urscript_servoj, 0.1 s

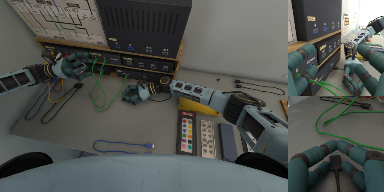R joints 50 25 -84 75 139 -41 -8, 427 99 827, -13 94 -33, 99 13 0, 0, tips 19 -4 130, 19 7 130, -19 15 130, -19 -16 130. L joints 77 69 -109 80 -164 -76 -34, 484 243 1005, 15 -98 9, -99 -15 1, 59, tips 19 38 131, 19 -38 131, -19 -38 131, -19 38 131. Torso joints 693. Base. Head 0 60. Camera 120 2 1376, 49 0 -87, 0 -100 0
servoj([0.8653, 0.4302, -1.4635, 1.3169, 2.4310, -0.7076, -0.1330]) # right
rq_move(255) # right
set_thumb([0.019, -0.004, 0.130]) # right
set_index([0.019, 0.007, 0.130]) # right
set_middle([-0.019, 0.015, 0.130]) # right
set_ring([-0.019, -0.016, 0.130]) # right
servoj([1.3458, 1.2026, -1.9036, 1.3913, -2.8580, -1.3237, -0.5947]) # left
rq_move(119) # left
set_thumb([0.019, 0.038, 0.131]) # left
set_index([0.019, -0.038, 0.131]) # left
set_middle([-0.019, -0.038, 0.131]) # left
set_ring([-0.019, 0.038, 0.131]) # left
set_torso([0.693])
set_base([0.000, 0.000, 0.0000])
set_head([0.0010, 1.0520])

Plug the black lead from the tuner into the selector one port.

servoj([0.8702, 0.4374, -1.4668, 1.3320, 2.4285, -0.7016, -0.1209]) # right
set_thumb([0.019, 0.008, 0.123]) # right
set_index([0.019, -0.012, 0.120]) # right
set_middle([-0.019, -0.005, 0.121]) # right
set_ring([-0.019, 0.004, 0.121]) # right
servoj([1.3460, 1.2020, -1.9035, 1.3904, -2.8579, -1.3240, -0.5941]) # left
rq_move(118) # left
set_thumb([0.019, 0.037, 0.131]) # left
set_ring([-0.019, 0.037, 0.131]) # left
set_base([0.000, 0.000, -0.0001])
